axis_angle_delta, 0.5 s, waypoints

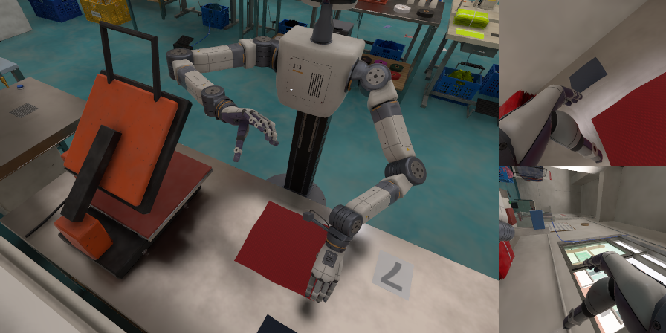R 626 40 1235, 74 57 -35, -27 73 62, 96, tips 15 -12 123, 21 106 124, 4 106 125, -13 107 122, -28 104 102. L 671 298 844, 0 0 -100, -100 -4 0, 96, tips 15 12 123, 21 -106 124, 4 -106 125, -13 -107 122, -28 -104 102. Base. Camera 1075 270 1712, -60 -32 -73, -49 87 2

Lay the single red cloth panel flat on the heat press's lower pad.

right position: 2.5 -0.7 -1.8; rotation: 0.42 0.81 -0.40 13.7; thumb: 0.0 0.0 0.0; index: 0.0 0.0 0.0; middle: 0.0 0.0 0.0; ring: 0.0 0.0 0.0; little: 0.0 0.0 0.0
left position: 0.0 0.0 -0.1
base: 0.0 0.0 0.0
